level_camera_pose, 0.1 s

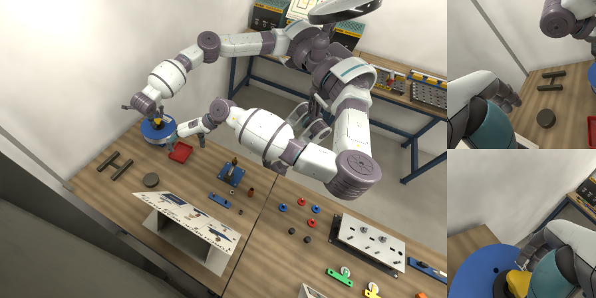R -322 863 825, 0 100 0, 13 0 99, 58, tips 21 19 153, 34 97 154, 9 97 154. L -110 715 543, -13 99 -3, 97 13 18, 111, tips 21 8 153, 30 -124 155, 5 -124 155. Base. Camera 1000, 5 80 59, 100 -6 0
R420716456500600500513500599058t500500500i500500500m500500500 L472679386487599497597513518111t500500500i500500500m500500500 B500500500

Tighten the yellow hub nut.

R419716456500600500513500599058 Lt499500500i500499500
